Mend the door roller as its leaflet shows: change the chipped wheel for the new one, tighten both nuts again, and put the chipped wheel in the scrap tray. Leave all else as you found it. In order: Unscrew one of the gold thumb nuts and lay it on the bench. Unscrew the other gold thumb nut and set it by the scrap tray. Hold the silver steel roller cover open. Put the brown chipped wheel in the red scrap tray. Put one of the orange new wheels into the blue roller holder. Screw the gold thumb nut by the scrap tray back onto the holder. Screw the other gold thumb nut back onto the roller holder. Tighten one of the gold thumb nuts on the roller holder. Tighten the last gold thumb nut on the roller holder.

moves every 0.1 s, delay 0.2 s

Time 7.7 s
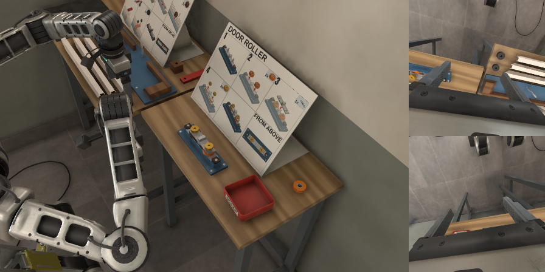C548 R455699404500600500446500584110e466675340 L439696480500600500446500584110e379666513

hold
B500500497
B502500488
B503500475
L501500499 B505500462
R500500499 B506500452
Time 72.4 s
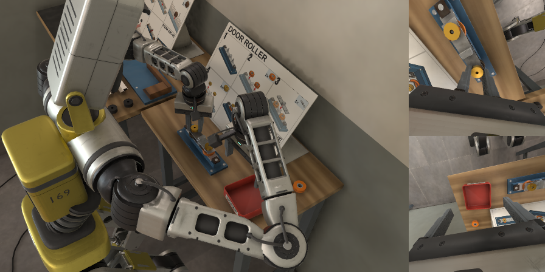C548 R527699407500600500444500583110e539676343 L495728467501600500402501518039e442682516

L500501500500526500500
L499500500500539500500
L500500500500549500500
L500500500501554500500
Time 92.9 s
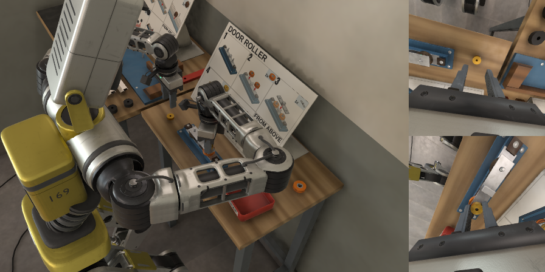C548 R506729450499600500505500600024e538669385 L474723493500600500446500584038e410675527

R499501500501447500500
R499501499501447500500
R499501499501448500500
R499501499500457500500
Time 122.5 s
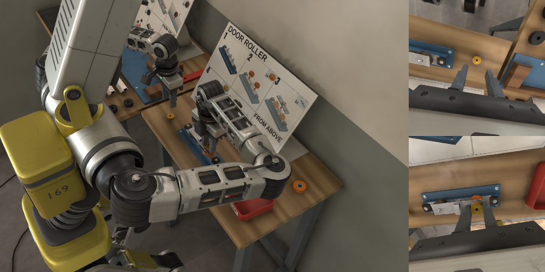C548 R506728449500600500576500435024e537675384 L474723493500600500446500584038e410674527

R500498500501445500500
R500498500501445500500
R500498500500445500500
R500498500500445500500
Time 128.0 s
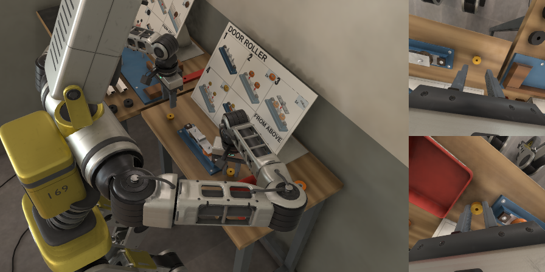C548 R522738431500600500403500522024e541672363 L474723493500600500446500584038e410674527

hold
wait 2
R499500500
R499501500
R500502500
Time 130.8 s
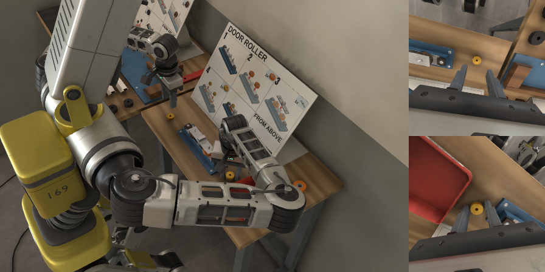C548 R522741431500600500403500522034e541673363 L474723493500600500446500584041e410674527

R501492501 L504500495500500500504
R500489501 L505500493500500500490
R499486501 L508499491
R500483500 L510498488
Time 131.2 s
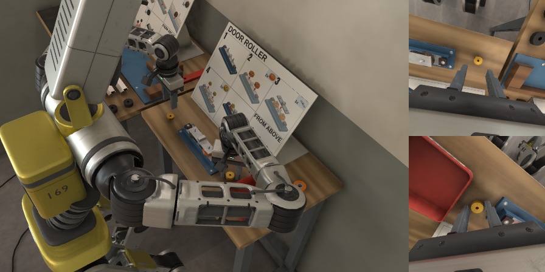C548 R522738431500600500403501522034e541672363 L475723492500600500446500584035e413674527

R501481500 L512498486
R500481499 L512499485
R501482497 L513500484500501500500
R503484495500500501500 L514500484500501500504
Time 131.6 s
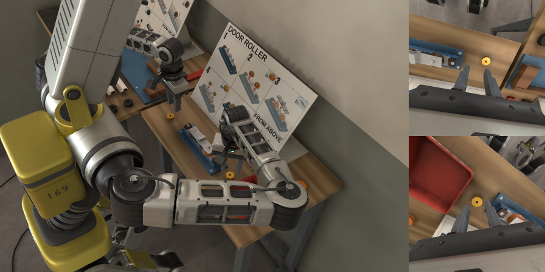C548 R522731432500600500403500522034e542668362 L480722486500600500446500584031e420675525

R506486491 L514500484
R508486486 L513500484500500500496
R508488483 L513500484
R509491482 L513500484
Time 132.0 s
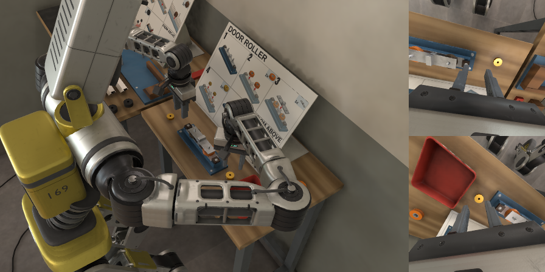C548 R524725429500600500403500522034e542666359 L485722480500600500447500585035e428676523

R509494484 L512500485
R508496487 L511500485
R505498490 L511500485
R503499494 L511500485
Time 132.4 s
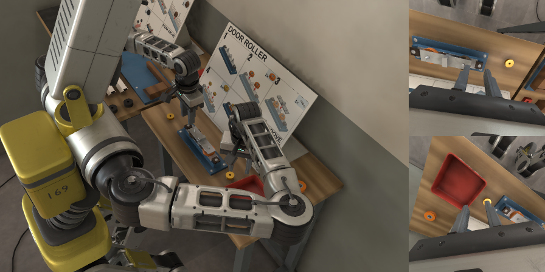C548 R527720422500600500403500522034e541664351 L490722473500600500447500585031e436677520

R502499497 L511500484500500500503
L512500484500500500497
R500500500 L513503483e517498489
L514505482
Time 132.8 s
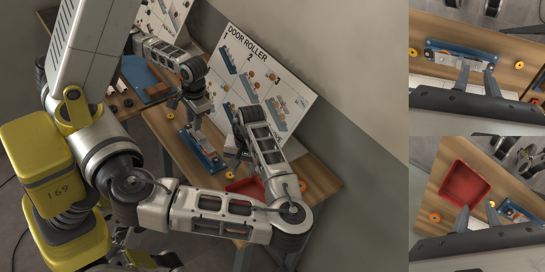C548 R529719419500600500403500522034e541663347 L496722465499600500447500585034e446678514

L510507487500500499500
L505509493
L501511497
L500511498500500500503
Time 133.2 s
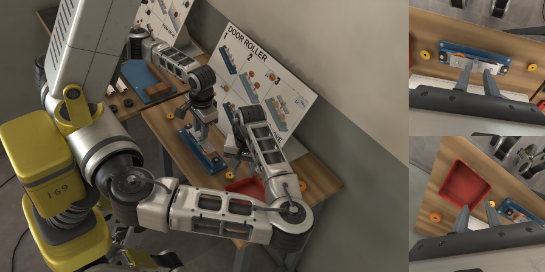C548 R529720419500600500403500522034e541663347 L500725459500600500447500585028e451678510

L500508500
L500505501500500500494
L500503501
hold
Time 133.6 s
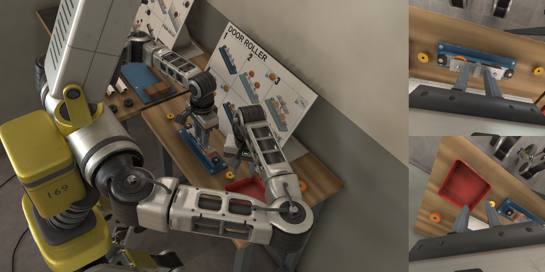C548 R529720419500600500403500522034e541663347 L501728458500600500447500585031e451680510

hold
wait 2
L500500500500500500474
hold
hold
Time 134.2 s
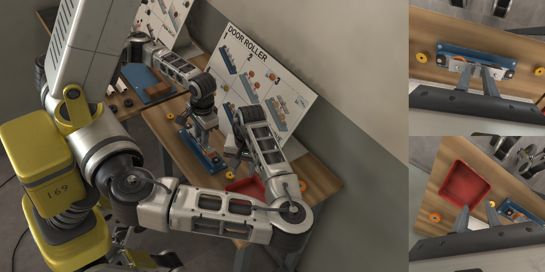C548 R529720419500600500403500522034e541663347 L501729458500600500447500585017e450680510

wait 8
L500498500
L500496500
L500495500
L500494500
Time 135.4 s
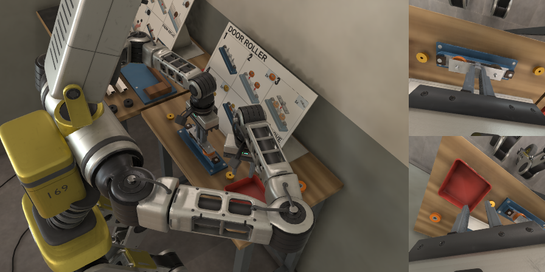C548 R529720419500600500403500522034e541663347 L501729458500600500447500585011e450680510

L500493500
L500493500
L500495500
L500496500
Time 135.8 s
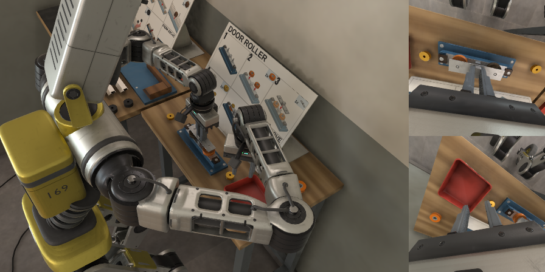C548 R529720419500600500403500522034e541663347 L501726458500600500447500585011e451679510

L500497500
L500498500
hold
hold
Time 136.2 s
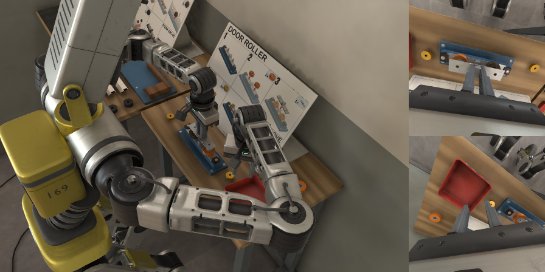C548 R529720419500600500403500522034e541663347 L501725458500600500447500585011e451678510

L499499501
L498499503
R499500501 L496498506
R497500503500499500504 L493497509
R495500506 L490497513
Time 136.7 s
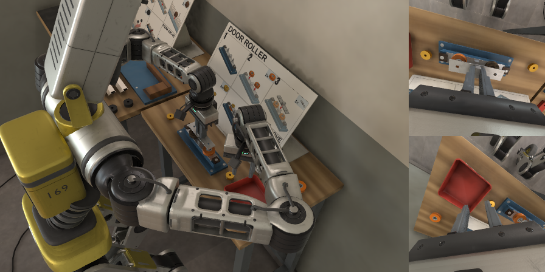C548 R529720419500600500403500522034e541663347 L500724459500600500447500585011e450678511

R494500508500499500500 L488497516
R492500511500498500500 L487497518
R489500514500497500500 L486496519
R488501516500497500500 L485496520
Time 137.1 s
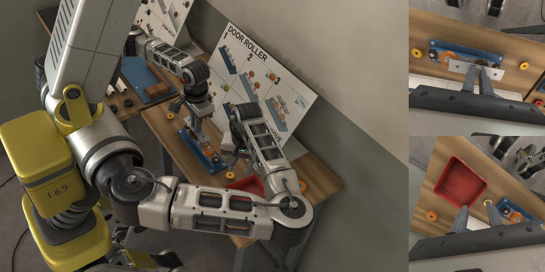C548 R526720422500600500402500520038e541663352 L495723466500600500447500585011e443677516

R487501517500497500500 L485497520
R487501518500496500500 L485498520
R487500519500496500504 L485498521
R487500519500496500500 L485498521
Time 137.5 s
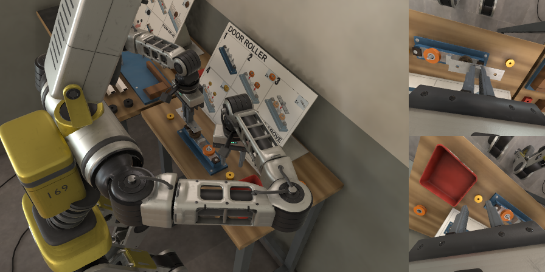C548 R521720430500600500401500515038e542664361 L488721475500600500447500585011e433676521

R487500519500497500500 L486499520
R487500518500497500500 L486499520
R488500518500496500500 L486499521
R488501518500495500500 L486499521
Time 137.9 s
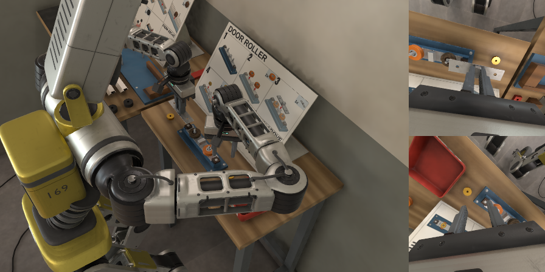C548 R515720438500600499400500510042e541664371 L482721484500600500447500585011e423675525

R487501518500496500500e496497521 L486499521
R487501518501496500500 L486498520e477493504
R487500519501496500504 L486498518
R487500519500496500500 L488499517
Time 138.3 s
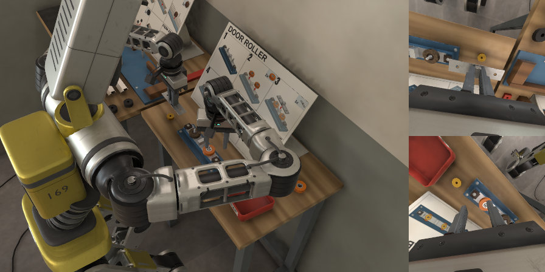C548 R510720446500600499400500503042e539663381 L476720494500600500447500585011e412674527

R487502518500496500500 L489500516
R487503518500495500500 L490499514
R487503518500495500500 L492500511
R487504518501495500500 L494500508
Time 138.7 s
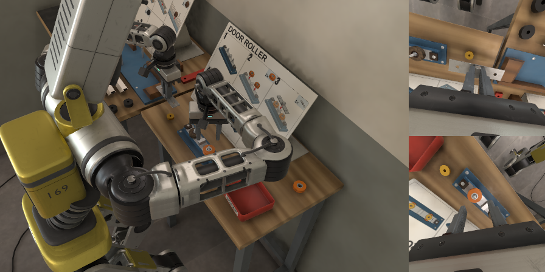C548 R505721454500600499400500498046e537663388 L471720500500600500447500585011e406672527

R487505518501495500500 L496500505
R488505517500496500500
R490505516500496500500
R492505512500496500500
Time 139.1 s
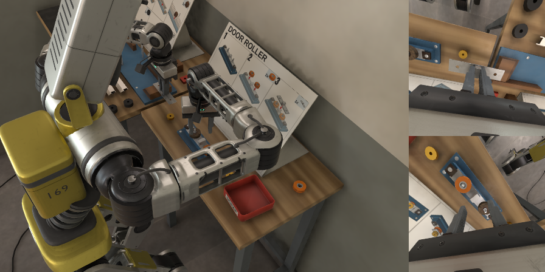C548 R498723462500600499401500489046e532665399 L469720503500600500447500585011e401671527

R493504509500497500505
R495502507
R497501504
R499500502501500500497
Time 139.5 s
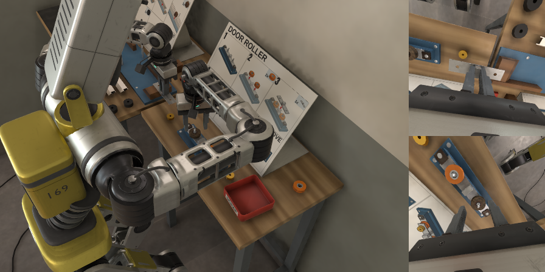C548 R495725467500600499401500485051e529666403 L469720503500600500447500585011e401671527

hold
R500500500
hold
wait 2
R500501500500500500503
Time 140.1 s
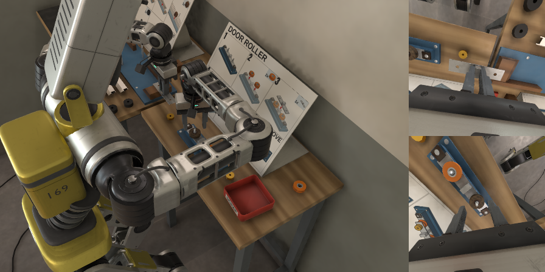C548 R495725467500600500401500485048e529666404 L469720503500600500447500585011e401671527

R500503500
R500507500500500500496
R499509500
R499510500
R500511500
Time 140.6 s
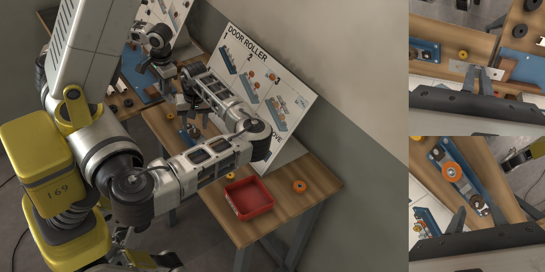C548 R495727467500600500401500485047e529667404 L469720503500600500447500585011e401671527

R500511500
R500510500
R500507500
R500504500
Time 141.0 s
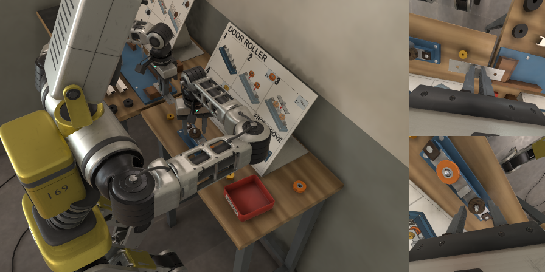C548 R495731467500600500401500485047e528670404 L469720503500600500447500585011e401671527

hold
hold
R500500500500500500485
hold
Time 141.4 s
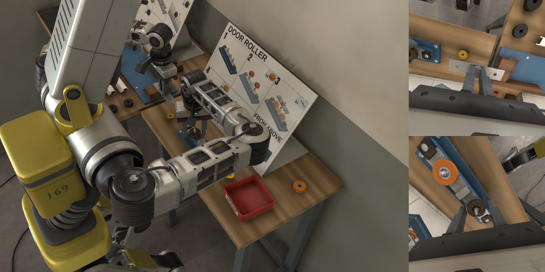C548 R495733468500600500401500485047e528670404 L469720503500600500447500585011e401671527

hold
hold
hold
R500500500500500500494
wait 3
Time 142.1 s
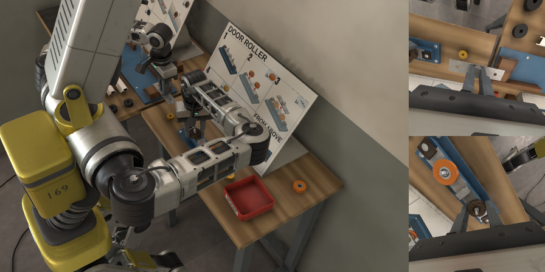C548 R495733468500600500401500485036e528670404 L469720503500600500447500585011e401671527

hold
R500499500
R500498500
R500496500
R500495500
R500494500
R500494500
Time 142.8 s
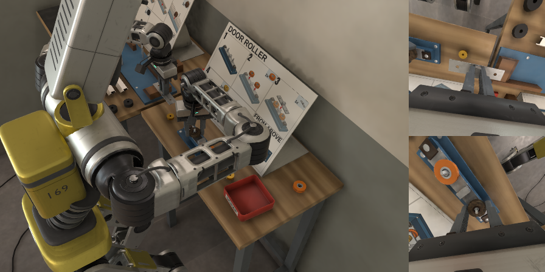C548 R495732468500600500401500485036e528670404 L469720503500600500447500585011e401671527

R500494500
R500494500
R500494500
R500494500
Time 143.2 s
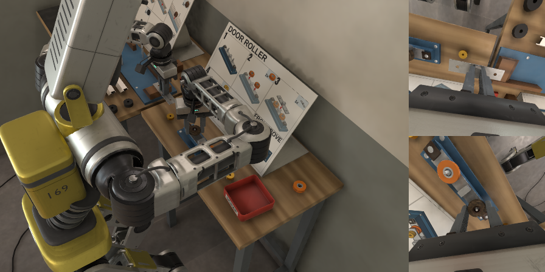C548 R495729468500600500401500485036e528668404 L469720503500600500447500585011e401671527

R500494500
R500494500
R500494499
R500494500
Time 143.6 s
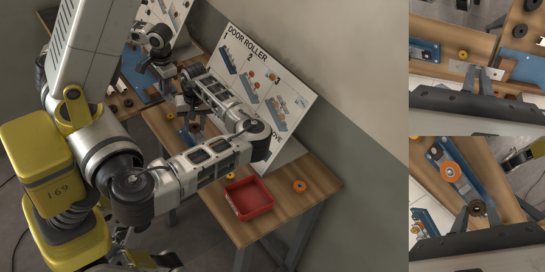C548 R495726468500600500401500485036e529667404 L469720503500600500447500585011e401671527

R499496500
hold
R500499500
hold
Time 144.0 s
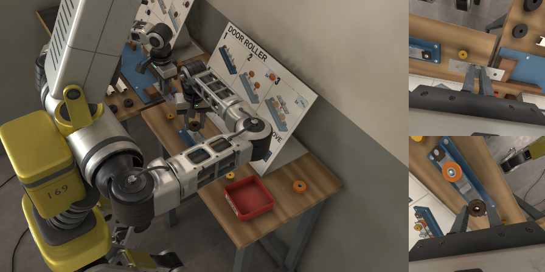C548 R495725467500600500401500485036e529666404 L469720503500600500447500585011e401671527

hold
R501500499
R502499497500501500500
R505496494500503500500
